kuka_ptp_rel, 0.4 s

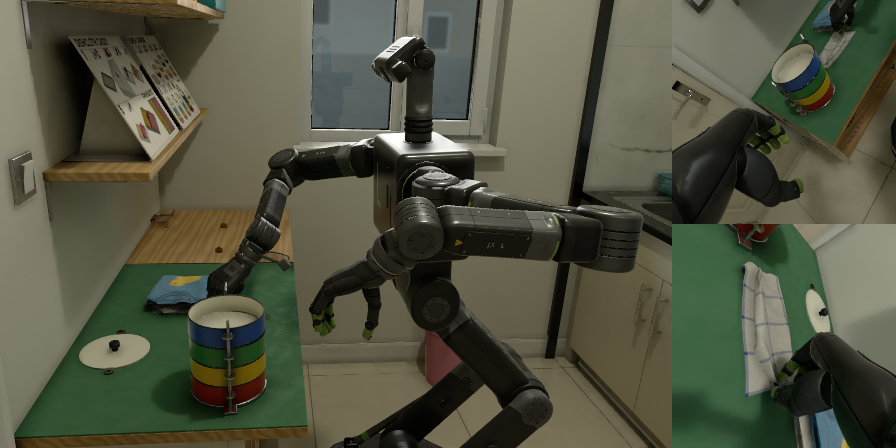R joints 78 38 -107 110 27 -51 46, 464 -91 21, 23 -21 -95, 67 74 0, 0, tips 15 36 124, 16 58 125, 6 43 74, -10 40 66, -21 39 59. L joints 88 128 -79 130 115 -61 -31, 226 435 245, 1 -1 -100, -87 50 -1, 50, tips 15 -15 125, 21 -79 126, 4 -80 125, -13 -79 122, -27 -82 109. Torso joints 280. Base. Camera 371 1274 700, -13 -94 -31, -99 13 3

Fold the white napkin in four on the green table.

R: PTP_REL {A1 0.53, A2 0.24, A3 0.18, A4 0.69, A5 0.63, A6 -0.48, A7 -0.23}
R: SET_thumb({thumb_x 0.1, thumb_y 6.7, thumb_z 0.1})
R: SET_index({index_x 0.1, index_y -5.8, index_z 0.2})
L: PTP_REL {A1 0.01, A2 0.00, A3 -0.04, A4 -0.05, A5 0.02, A6 0.00, A7 -0.06}
L: GRIP(49.9)
